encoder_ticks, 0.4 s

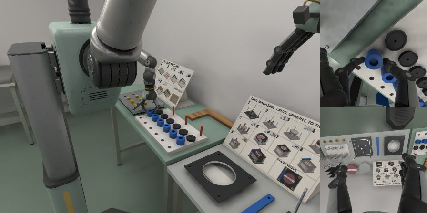R joints -3 145 -3 88 -84 55 2, 402 -538 499, 0 0 -100, 0 100 0, 126, tips 0 -75 145, 23 74 147, 0 74 147, -23 74 147. L joints 88 52 -115 113 -65 -12 -76, 435 269 34, 0 0 -100, 71 -71 0, 41, tips 0 30 145, 23 -102 129, 0 -28 147, -23 -102 129. Torso joints 847. Base. Camera -68 -729 622, 45 77 -45, 87 -50 1
2012,3694,2011,3052,1096,2672,2065,126,0,-75,145,23,74,147,0,74,147,-23,74,147,3045,2637,734,3329,1310,1917,1180,41,0,30,145,23,-102,129,0,-28,147,-23,-102,129,847,0,0,2048

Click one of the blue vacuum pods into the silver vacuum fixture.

2012,3694,2011,3053,1096,2672,2065,126,0,-75,145,23,74,147,0,74,147,-23,74,147,3062,2645,743,3345,1290,1927,1190,22,0,15,140,23,-96,134,0,-4,139,-23,-96,135,847,0,0,2048
